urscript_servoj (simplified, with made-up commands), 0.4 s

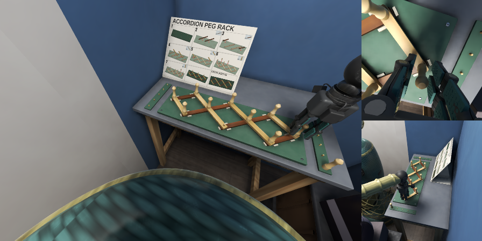R joints 139 52 51 126 114 76 58, 568 -217 48, 0 0 -100, 6 -100 0, 32. Torso joints 453. Base. Camera 118 35 434, 56 30 -77, 47 -88 0
servoj([2.4198, 0.9062, 0.8884, 2.2049, 1.9958, 1.3266, 1.0106])
rq_move(183)
set_torso([0.453])
set_base([0.000, 0.000, 0.0000])

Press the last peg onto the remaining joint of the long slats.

servoj([2.4971, 0.9319, 0.9140, 2.1982, 2.0686, 1.4027, 0.9852])
set_base([0.000, 0.000, -0.0002])
